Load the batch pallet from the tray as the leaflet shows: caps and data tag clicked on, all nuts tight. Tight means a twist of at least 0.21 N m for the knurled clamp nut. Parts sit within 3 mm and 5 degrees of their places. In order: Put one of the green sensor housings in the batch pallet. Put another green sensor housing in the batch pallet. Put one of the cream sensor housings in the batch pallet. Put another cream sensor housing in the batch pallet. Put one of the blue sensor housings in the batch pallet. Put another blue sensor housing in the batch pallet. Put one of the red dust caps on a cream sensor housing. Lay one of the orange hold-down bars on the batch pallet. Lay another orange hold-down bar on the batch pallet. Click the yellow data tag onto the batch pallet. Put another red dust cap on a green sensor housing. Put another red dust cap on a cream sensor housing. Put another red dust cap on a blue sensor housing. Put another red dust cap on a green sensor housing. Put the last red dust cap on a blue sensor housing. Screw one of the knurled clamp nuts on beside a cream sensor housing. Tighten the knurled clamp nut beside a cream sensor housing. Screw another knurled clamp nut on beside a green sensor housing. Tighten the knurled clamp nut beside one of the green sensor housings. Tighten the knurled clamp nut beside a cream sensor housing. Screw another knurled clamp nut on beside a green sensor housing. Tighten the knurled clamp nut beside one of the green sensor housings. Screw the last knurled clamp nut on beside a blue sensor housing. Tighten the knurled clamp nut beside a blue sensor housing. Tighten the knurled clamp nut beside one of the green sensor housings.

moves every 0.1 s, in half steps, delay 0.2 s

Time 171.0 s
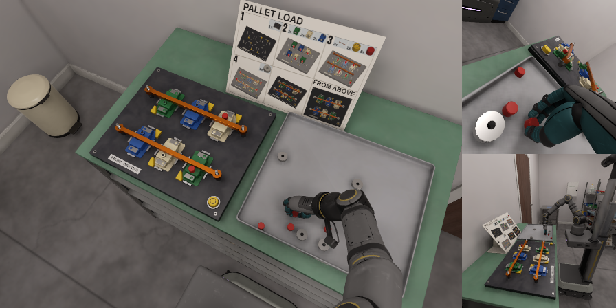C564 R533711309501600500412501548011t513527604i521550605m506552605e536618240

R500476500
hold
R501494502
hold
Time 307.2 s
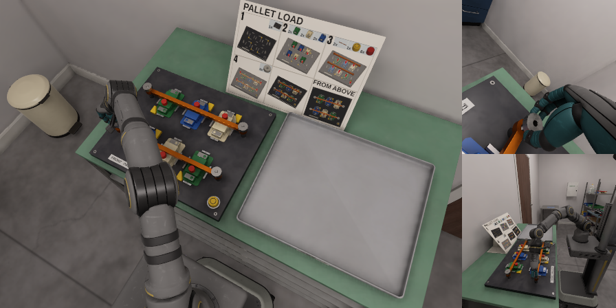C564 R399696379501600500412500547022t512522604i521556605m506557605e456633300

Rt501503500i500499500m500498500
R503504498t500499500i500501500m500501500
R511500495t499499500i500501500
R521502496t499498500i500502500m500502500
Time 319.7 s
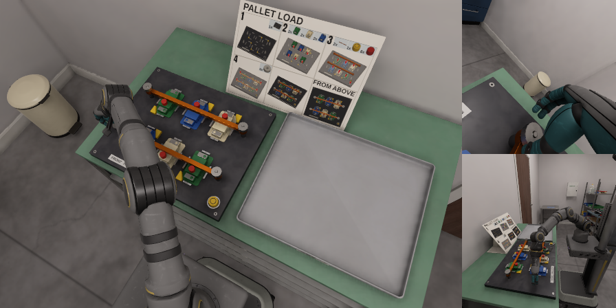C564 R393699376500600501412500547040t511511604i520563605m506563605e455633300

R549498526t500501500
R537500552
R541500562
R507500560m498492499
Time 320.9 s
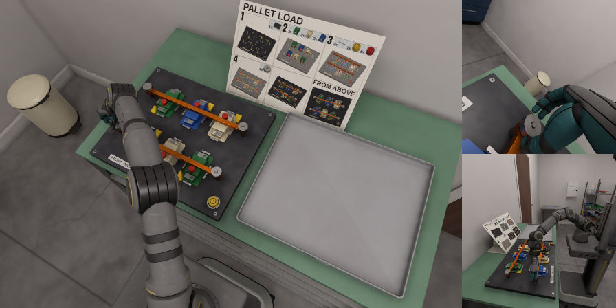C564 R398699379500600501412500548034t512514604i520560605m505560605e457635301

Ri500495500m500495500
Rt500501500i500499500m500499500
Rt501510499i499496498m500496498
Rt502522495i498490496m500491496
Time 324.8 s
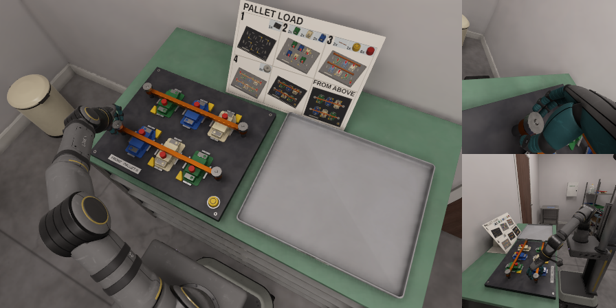C564 R399699378501600500503500600038t513514604i520565605m506565605e428627283

R504496500500384500500
R501492502501382502500
R501492502499382503500e596558570
R502490503500382504500e565582570
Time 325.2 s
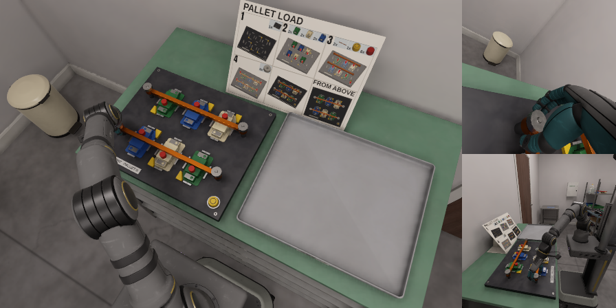C564 R399701378503600499447502585038t513514604i520565605m506565605e448626293

R505492504499388506500t499503500i500497500m500497500e529600562
R507494503500420504500t498508500i500492500m500491500
Rt499503500i500496500m500496500
Rt501510498i499495499m500495498
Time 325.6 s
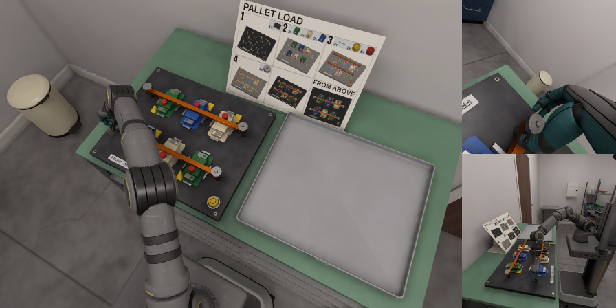C564 R398699379502600500405501532035t513516605i520563605m506563605e456641304

Rt502522493i498490497m499490496
Rt504533486i498484495m499484493
R502498499498504501500t503532486i498484495m499484493
R500498500500522500500i498484495m499484493
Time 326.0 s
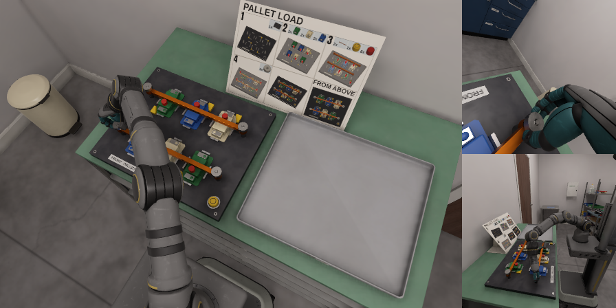C564 R399699379501600501402501522023t513523604i520558605m505558604e456642304

R500498500500542500500
R501498502500560500500m500484494
R501498502500566500500
R501498502500568500500
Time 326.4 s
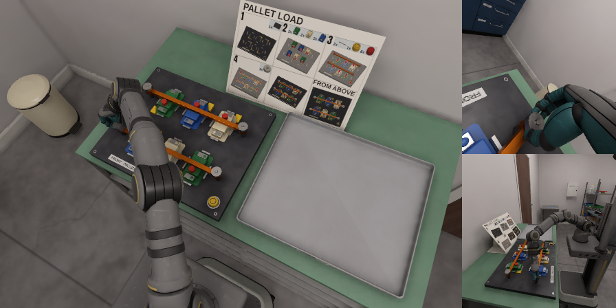C564 R399699379501600500407501536021t511523604i520556604m504557604e457636302

R503500501502568499500t508532486
R504500502502568499500
R504500502502568499500t511532486i498487496
R504500502500568500500
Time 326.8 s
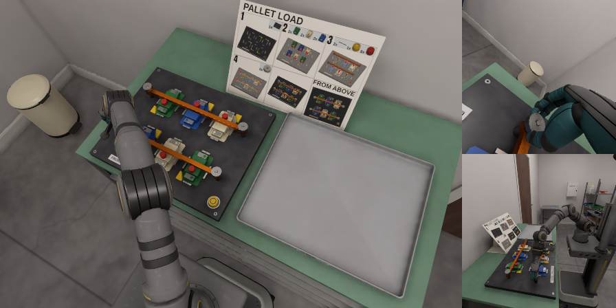C564 R399700378501600500428501569020t507523603i520555604m505558605e451628295

R504500502500568500500
R504500502500568500500t513530487
R504500502500568500500
R504500502500568500500t513529488i496488496m499485494
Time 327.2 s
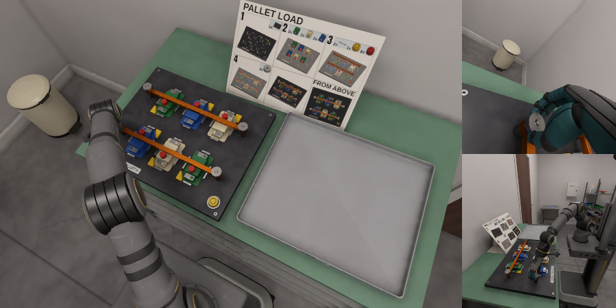C564 R399700378501600499460501592020t507523603i521555604m506558605e440625288

R503500501502564499500t513528488
R504500500502546499500
Rt514528488i497488496
R506500501
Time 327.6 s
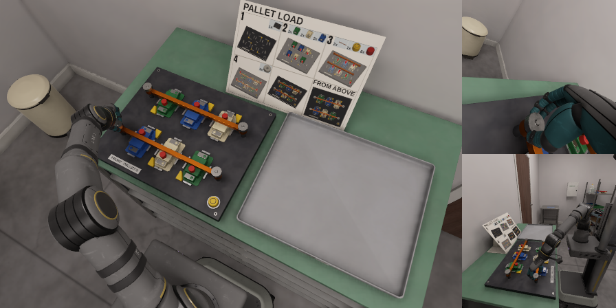C564 R399699378500600499498501600021t508523604i521555605m506558605e428628283

hold
Rt513530487i497486495
Rt510523492i498490497m499489496
Rt503508498i499496499m500496499
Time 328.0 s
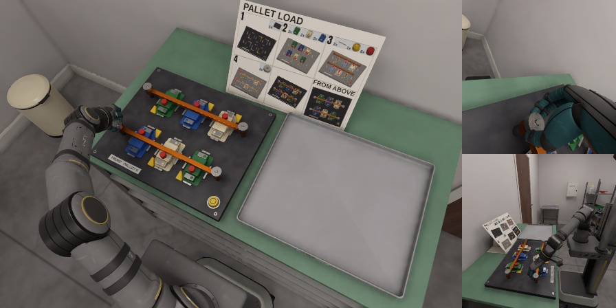C564 R399699378501600500503500600021t510523604i521556605m505558605e427628283

Rt500499500i500501500m500501500
Rt500499500i500502500m500501500
Rt500499500i500502500m500502500
Rt500499500i500502500m500503500
Rt501494500i499505500m500506500
Rt502492500i499506500
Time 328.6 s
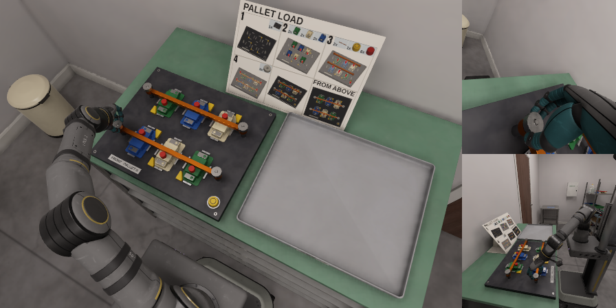C564 R399700378501600500504500600026t509520604i521559605m506560605e427628283

Rt503494500i499504500m500502500
R502498499t502498500
hold
hold
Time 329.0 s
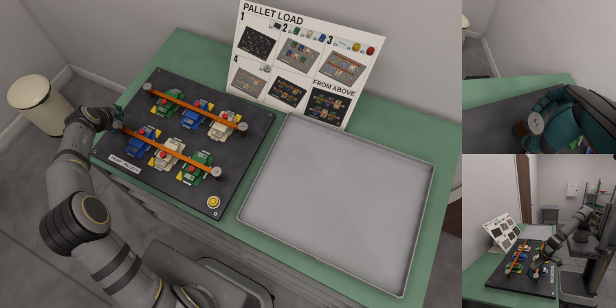C564 R399700378501600500504500600038t512513604i520564605m506564605e427628283

R502478499
R503460498500498500500m500501500
R515444493500480500500
R528446485500458500500t501499500i500501500
R546460478498434501500m500501500
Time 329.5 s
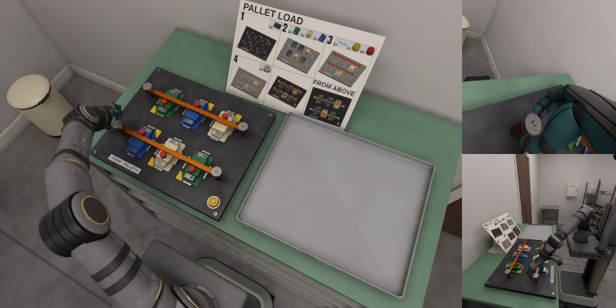C564 R399696378501600500503500600038t512514604i520564605m506565605e429626282

R557476471498418501500
R564490469500408500500
R565496468500404500500
R564500467501404502500
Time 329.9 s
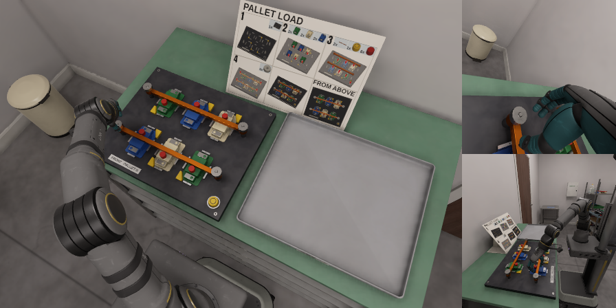C564 R407690374501600499465501594040t513513604i520565605m506566605e447616283

R564502467499404503500
R561502469499408503500e578522526
R556504472499416503500
R543504478499434503500
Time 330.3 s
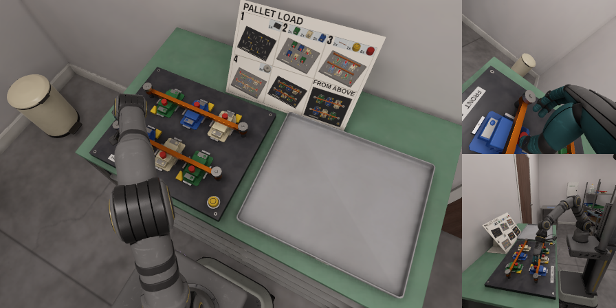C564 R417690369502600501420501560040t513513604i520565605m506566605e465617286

R533504484497452502500
R518502491498474501500
hold
hold
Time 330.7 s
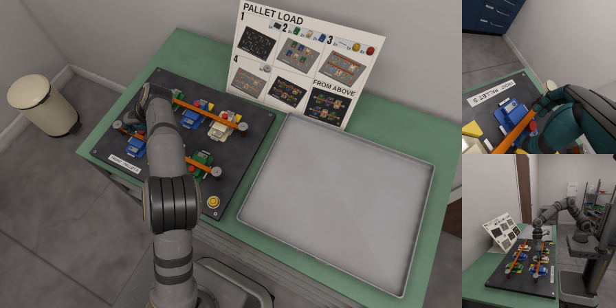C564 R423691366500600501404500526040t513513604i520565605m506566605e471621290

hold
hold
B500497500
B500488500
B500474500
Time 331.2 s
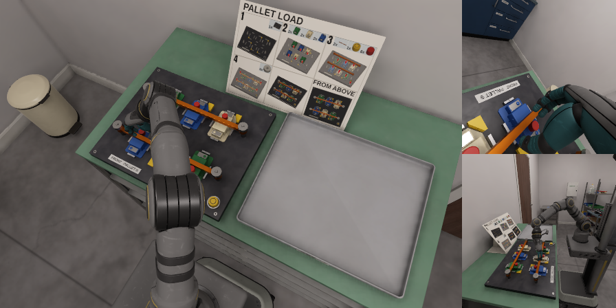C564 R424691365500600501403500524040t513513604i520565605m506566605e471621290

B500460500
B500448500
B500440500
R502498499 B500435500
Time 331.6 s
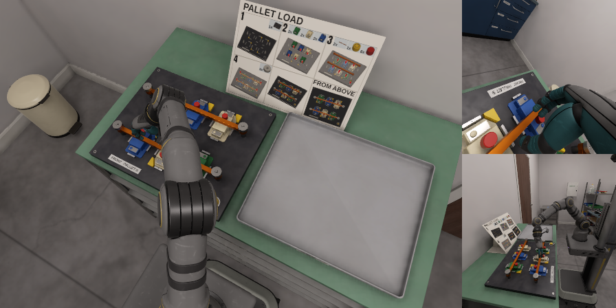C564 R434691360500600501403500524040t513513604i520565605m506566605e484621283

B500433500
B500434500
B500438500
B500445500
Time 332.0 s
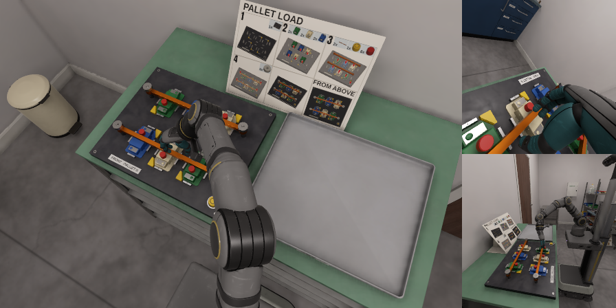C564 R457691347500600501403500524040t513513604i520565605m506566605e507621270

B500456500
B500469500
B500483500
hold
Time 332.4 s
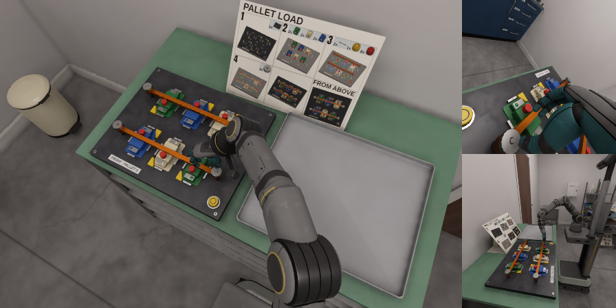C564 R476690337500600501403500524040t513513604i520565605m506566605e523621262

hold
hold
hold
R503502498
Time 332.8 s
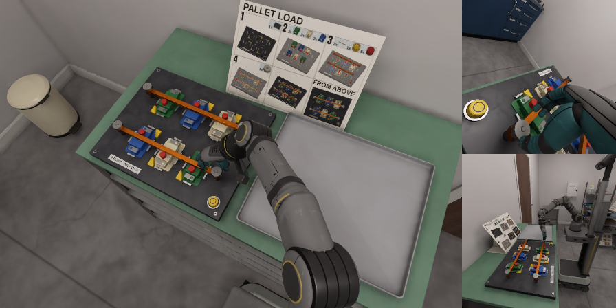C564 R477691336500600501403500524040t513513604i520565605m506566605e525621261

R504524500
R507546503
R507548503
R504536502
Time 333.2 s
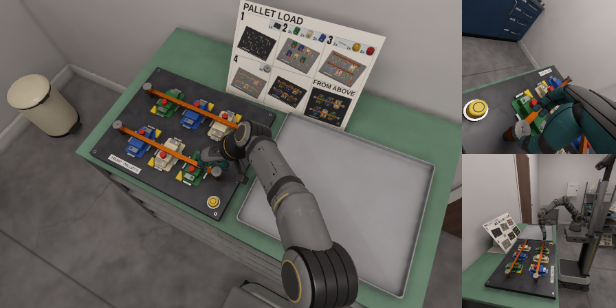C564 R478693336500600501403500524040t513513604i520565605m506566605e525622262

R502518499
R502510499t500503500i500498500m500498500
R503504498t500509500i500492500m500492500
Rt500512500i500489500m500488500
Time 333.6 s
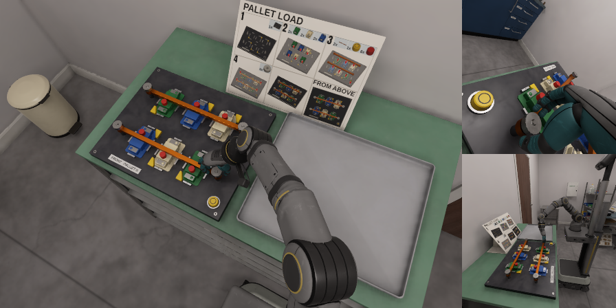C564 R478699337500600501403500524040t513513604i520565605m506566605e526624263

Rt500503500i500499500m500499500
Rt501512497i499495499m499496498
Rt502524491i498489496m499490495
R502498499500502500500t503530487i498484495m499485494
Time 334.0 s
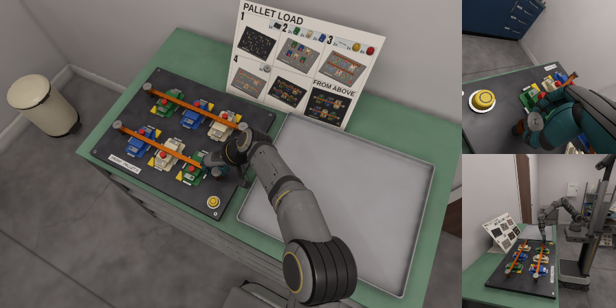C564 R478699337500600501403500524026t513520604i520559605m506559605e526624263

R500498500500518500500i498484495
R500498500500538500500t504530487i498482495m500484494
R500496500500552500500i498482494
R500498500500558500500t506531486
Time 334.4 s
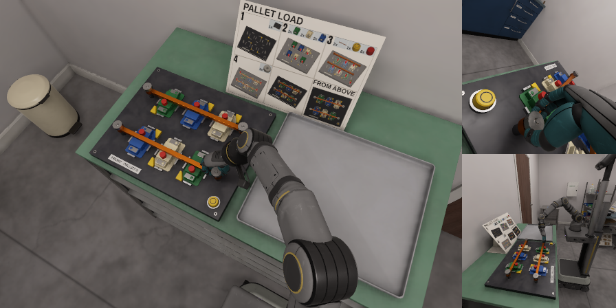C564 R478700337501600501404500529021t512524603i520558605m505558604e525622262

R503498501500558500500i497484495
R503498501500560500500
R503498501500560500500t512531486i496485495m498483493
R502498499500556500500
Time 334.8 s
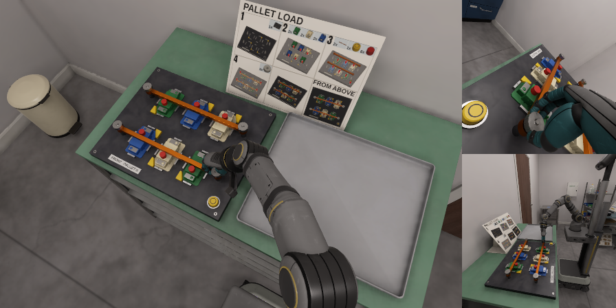C564 R478700336501600500419500559020t506524603i522555605m506558605e522617257

R502498499500538500500t514528488m500486495
R502498499500520500500t515527489i496485495m501488495
Rt517525489i496486495
R498498494500502500500t516524490m499491496
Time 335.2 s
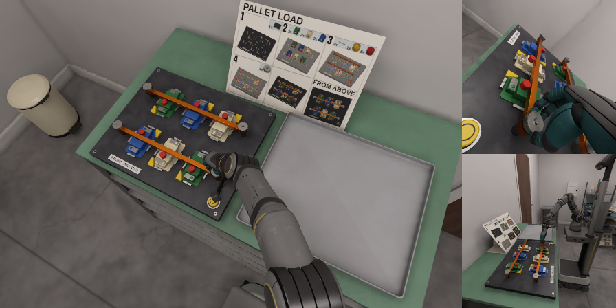C564 R479699337500600500439500580018t504525603i521556605m505556604e517614253

Rt514522491i497486495m499494497
Rt514521492m499495498
Rt511516495i498488497m500496499
Rt504506499i499496499m500499500
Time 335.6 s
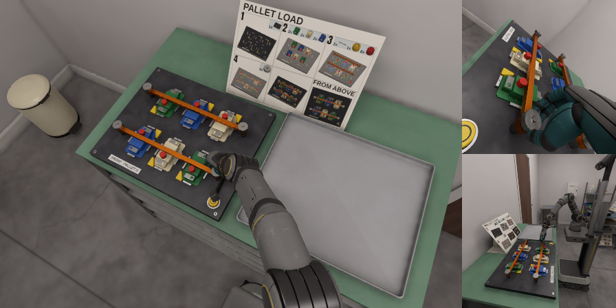C564 R480699337501600501441500581018t508525603i520558605m504553603e517614253

Rt500499500i500501500m501500500
Ri500501500m500501500
Rt501499500i500502500m500502500
Rt502498500i500502500
Rt502493500i500505500m501505500
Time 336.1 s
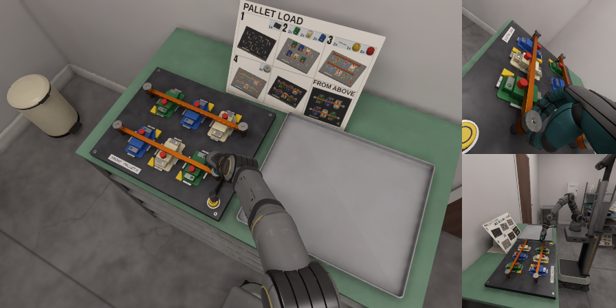C564 R479699337501600501441500581023t506523603i521560605m504556604e516613253

Rt504490500i500505500m501509500
Rt504493501i500503500m501510500
Rt503497501m501505501
Rt502500501m500500501
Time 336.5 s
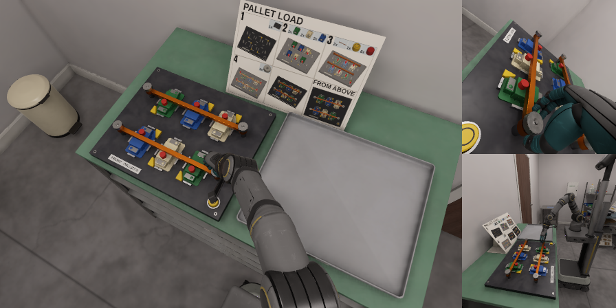C564 R479699336501600500441500581038t510514604i521565605m505565604e516613253

hold
hold
R502476499i499500500
R508452497500496500500
R535424492500486500500
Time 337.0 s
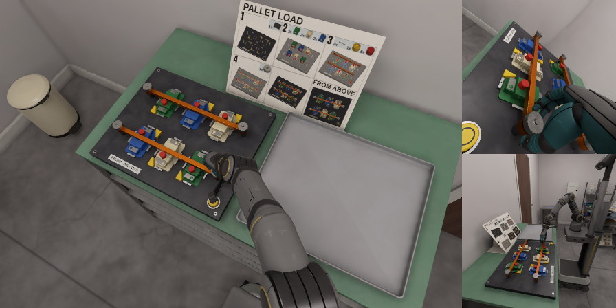C564 R479699336501600500441500581038t512514605i520565605m505565605e516613252

R568412483500472500500t500497500i500502500m500503500
R604410477500460500500t500494500i500505500m500506500
R622418473500452500500i500505500
R622436473498452501500
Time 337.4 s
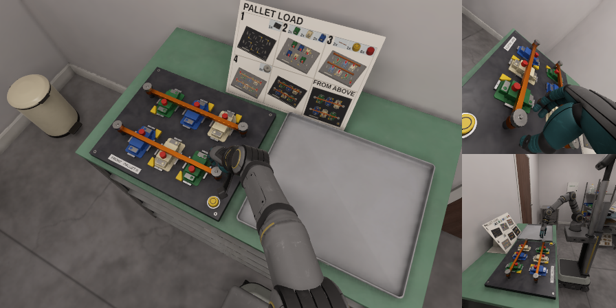C564 R488685334501600501431500572043t512512605i520567605m505567605e521609246

R607456475498456501500
R578480482498468501500
R549498488500478500500
R525506494
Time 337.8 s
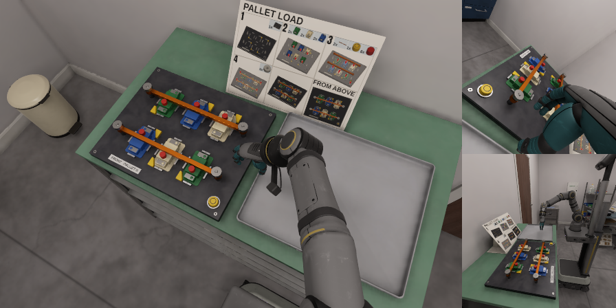C564 R506676330500600501415500552049t512508605i520570605m505570605e527609243

hold
hold
hold
hold
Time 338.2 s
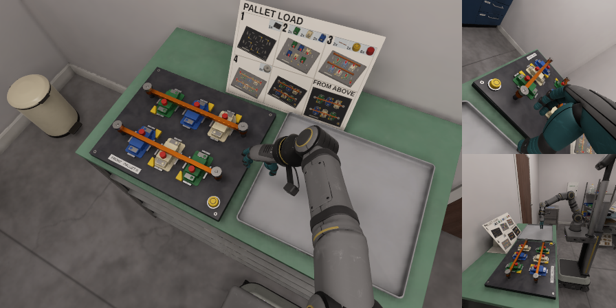C564 R509677329500600501412500548049t512508605i520570605m505570605e529609244

hold
hold
hold
hold
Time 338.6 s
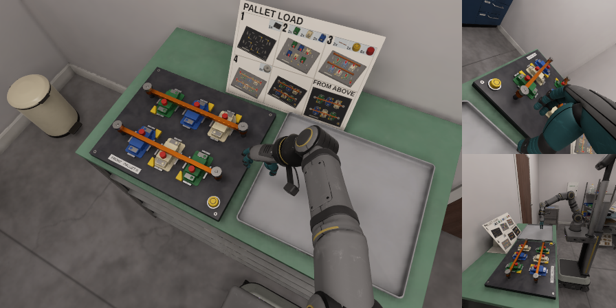C564 R509677329501600501412500548049t512508605i520570605m505570605e529609244

hold
hold
hold
hold
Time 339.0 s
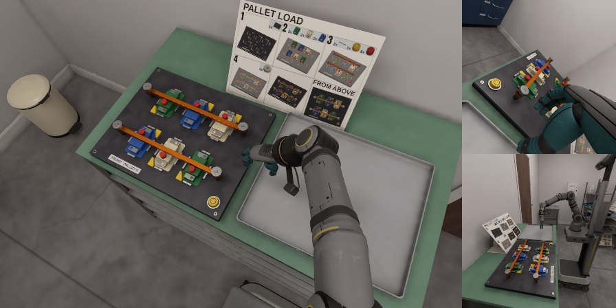C564 R509677329501600501412500548049t512508605i520570605m505570605e529609244

done
